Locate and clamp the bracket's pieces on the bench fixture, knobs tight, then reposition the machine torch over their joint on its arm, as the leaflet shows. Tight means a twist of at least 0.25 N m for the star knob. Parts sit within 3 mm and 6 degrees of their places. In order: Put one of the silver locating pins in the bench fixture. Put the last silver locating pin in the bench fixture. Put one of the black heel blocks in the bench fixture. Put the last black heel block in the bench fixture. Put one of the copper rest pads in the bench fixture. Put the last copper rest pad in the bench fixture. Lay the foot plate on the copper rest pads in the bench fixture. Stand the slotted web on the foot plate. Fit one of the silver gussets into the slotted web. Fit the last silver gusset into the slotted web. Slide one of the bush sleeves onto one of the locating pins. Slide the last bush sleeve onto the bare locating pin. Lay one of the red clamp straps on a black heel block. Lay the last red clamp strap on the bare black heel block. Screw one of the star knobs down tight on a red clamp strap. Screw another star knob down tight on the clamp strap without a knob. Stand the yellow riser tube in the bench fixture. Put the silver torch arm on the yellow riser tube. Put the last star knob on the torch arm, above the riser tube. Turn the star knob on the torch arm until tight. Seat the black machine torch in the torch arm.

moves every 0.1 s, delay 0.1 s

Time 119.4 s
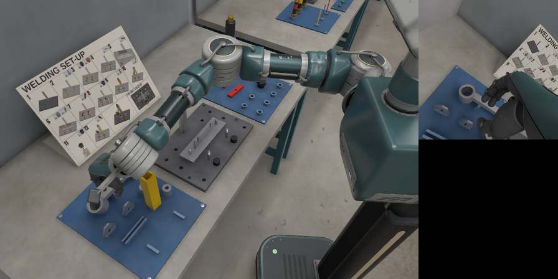C549 R437676358499600502416499554026t515527625i523567626m506567626r490540566l479539560e508618411

R486545482e504541466
R493544491e505537476
R497535497
R499521500
hold
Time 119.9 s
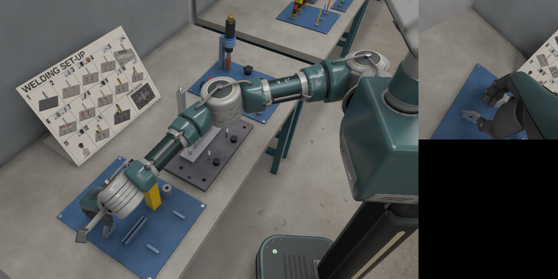C549 R430696349500600501416499554026t515527625i523567626m506567626r490540566l479539560e509634395

R501502501499500500500
R501500501
R501500500500500500500
hold
hold
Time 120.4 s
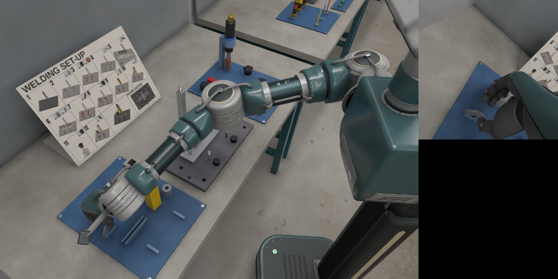C549 R430699349500600500416500554026t515527625i523567626m506567626r490540566l479539560e509636395

R501506501
R501512501
R502515501
R502513500
R501508501
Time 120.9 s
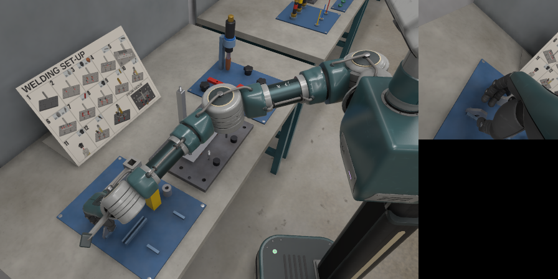C549 R430703349500600500416500554026t515527625i523567626m506567626r490540566l479539560e510638394

R501503500
hold
hold
Rt500506500i500494500m500494500
hold
Ri500494500m500494500
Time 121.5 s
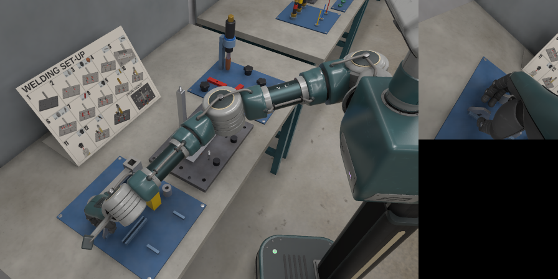C549 R430705349500600500416500554024t515528625i523566626m506566626r490540566l479539560e510639394

Rt500505500i500494500m500494500
Rt500505500i500494500m500494500
Rt500505500i500494500m500494500
Rt500505500i500493500m500494500
Rt500505500m500494500
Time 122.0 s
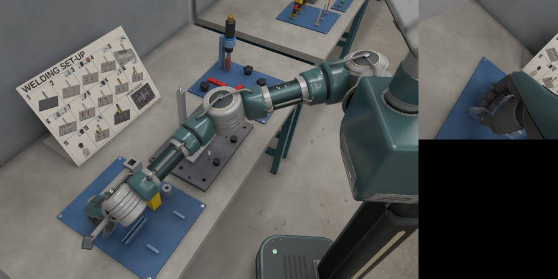C549 R430705349500600500416500554005t515536625i524556626m506556626r490540566l479539560e510639394

Rt501504499i500497499m500498499
Rt501510496i499496497m500497497r500500498l500500498
Rt502515494i498494497m500495496r500500497l500500497
Rt502515494i498493497m500493496
Ri498492497m499492496r500500497l501500497
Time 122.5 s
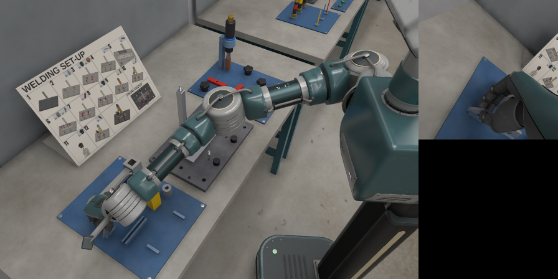C549 R430705349500600500416500554001t515538624i524554626m506554626r491540565l479539558e510639394

Rr500500497
Rl501501498
R502499501r499500497l500500498
hold
Rr500500497l500500498
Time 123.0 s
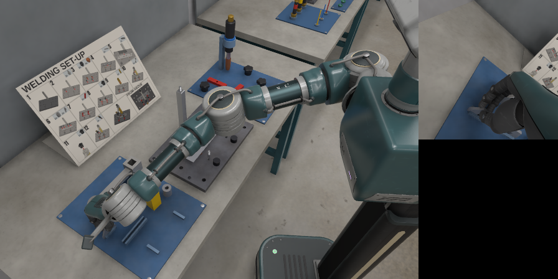C549 R430705350500600500416500554000t515539624i524554626m506554625r490540561l479540554e510639394

hold
hold
R502492500t501514495r500501499l500501499
R502484500
R502478500500499500500
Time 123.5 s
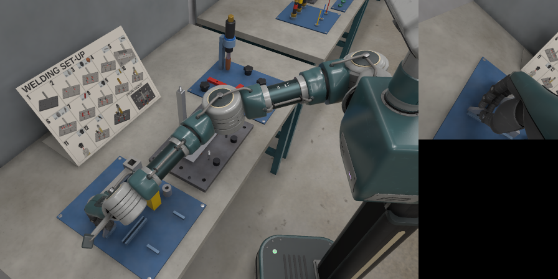C549 R430704350499600500416499554000t515539624i524554626m506554625r491540558l479540552e510639395

R502477502500498500500r499501499l500501499
R504474511500493500500e495484525
R508472524500488500500
R514470537500484500500r500502499
R520470543500482499500
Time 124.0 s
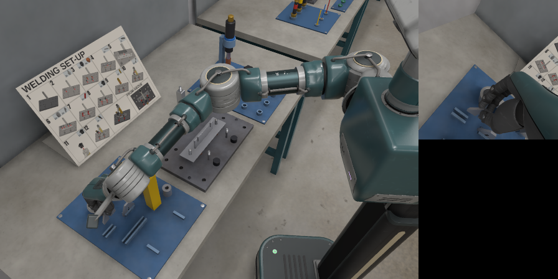C549 R432691356499600500410499543000t515539624i524554626m506554625r490541557l478541551e508632407

R524472548500481499500
R526473550500480500500e522485572
R527475550500480500500e528486568
R528477548500480499500e534487564
R530481547500480499500
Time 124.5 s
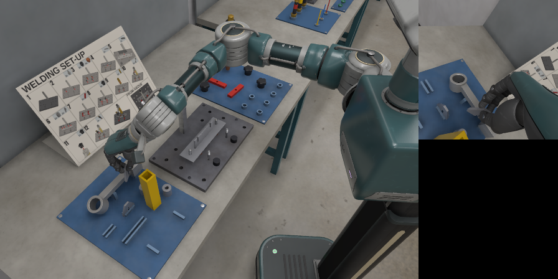C549 R445677382499600500400499510000t515539624i524554626m506554625r490543556l478541551e517624444

R531484547500480499500
R533484545500480499500
R534483543500480499500
R536485541500480500500
R537488540500480500500
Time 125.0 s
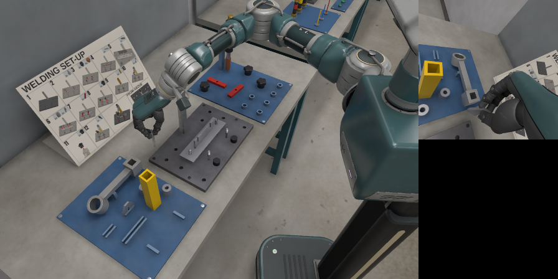C549 R461668405499600500403499474000t515539624i524554626m506554625r490543556l478541551e539621471

R541492539500480499500
R543495539500480499500
R545499539499481499500
R547503538499481499500
R548510534500480499500
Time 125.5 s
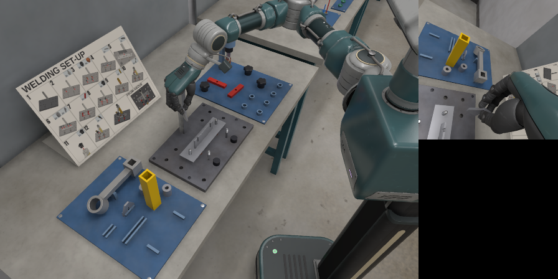C549 R483666426499600500418499442000t515539624i524554626m506554625r490543556l478541551e567621486

R546518531500480500500
R538530524500481499500
R528538518500482499500
R515537510500486499500
R505529505500491500500
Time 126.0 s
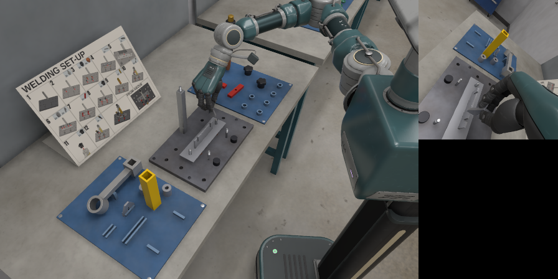C549 R502679440500600499442499419000t515539624i524554626m506554625r490543556l478541551e589621489

R500517500
R499509499
R499503499
R500502499
hold
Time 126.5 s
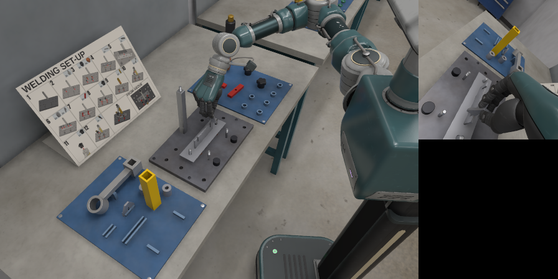C549 R502686440499600499446499416000t515539624i524554626m506554625r490543556l478541551e588622489

hold
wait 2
R501499499500499500500
R500499498
hold
hold
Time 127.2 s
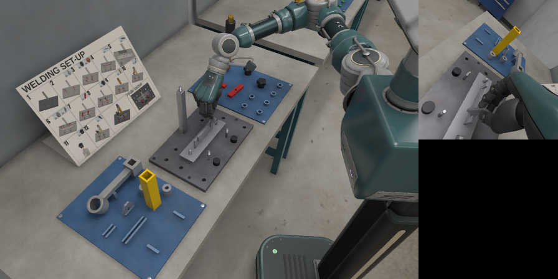C549 R502687440500600499447499415000t515539624i524554626m506554625r490543556l478541551e587623489

hold
R501500499
R501501499498501500500
R500502498496501499500i498491497
R500504499
R501505499499500500500
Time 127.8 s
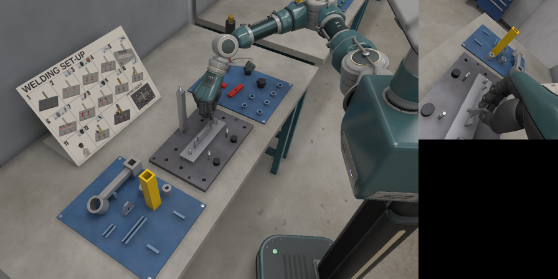C549 R501688440500600496446497416000t515539624i524553626m506554625r490543556l478541551e587623489

R502506499
R502506499
R501506499
R501505498
R501504498
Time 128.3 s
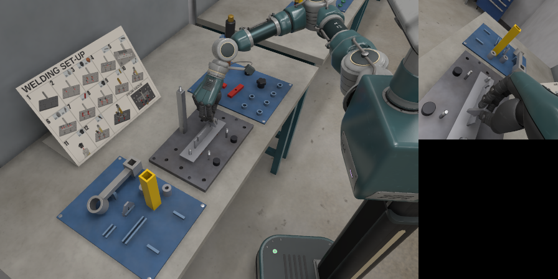C549 R501691440500600495446496416000t515538624i524553626m506554625r490543556l478541551e587623489

R500504498
R500504499
R500504499
R501504499
R501504498
